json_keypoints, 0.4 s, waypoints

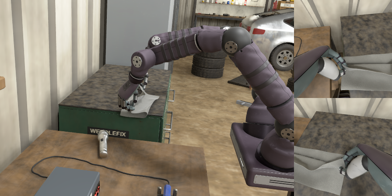R 646 -319 1013, -29 50 -82, 89 -17 -42, 0, tips 13 43 138, 22 53 141, 4 59 139, -12 54 135, -27 55 120. L 655 -57 1014, -28 -51 -82, -88 -21 43, 0, tips 11 -48 137, 21 -55 142, 4 -61 138, -12 -53 135, -28 -56 120. Camera 483 1233 1482, 8 -94 -32, -99 -11 7
{"right": {"points": [680.5, -378.3, 1111.2, 636.6, -317.2, 1017.2, 654.5, -320.5, 1008.9], "thumb": [12.5, 42.8, 137.8], "index": [21.6, 53.2, 140.8], "middle": [4.0, 59.1, 139.5], "ring": [-12.0, 53.6, 135.4], "little": [-27.4, 54.8, 120.3]}, "left": {"points": [688.9, 3.9, 1111.9, 646.3, -58.8, 1018.3, 663.9, -54.7, 1009.7], "thumb": [11.2, -47.6, 136.7], "index": [21.3, -55.3, 141.7], "middle": [4.4, -60.7, 138.3], "ring": [-12.4, -52.7, 134.7], "little": [-27.6, -56.4, 120.4]}}

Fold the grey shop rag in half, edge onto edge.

{"right": {"points": [689.3, -375.0, 1098.4, 648.2, -317.7, 1000.8, 666.4, -321.0, 993.3], "thumb": [15.9, 47.8, 136.1], "index": [20.2, 48.4, 138.3], "middle": [4.0, 59.4, 139.4], "ring": [-12.1, 54.3, 135.4], "little": [-27.4, 55.7, 120.3]}, "left": {"points": [700.3, -0.3, 1096.2, 657.8, -59.1, 1000.1, 675.7, -55.4, 992.0], "thumb": [17.1, -59.2, 131.5], "index": [19.5, -40.6, 135.7], "middle": [4.4, -60.5, 138.3], "ring": [-12.3, -54.0, 135.2], "little": [-27.6, -57.3, 120.5]}}
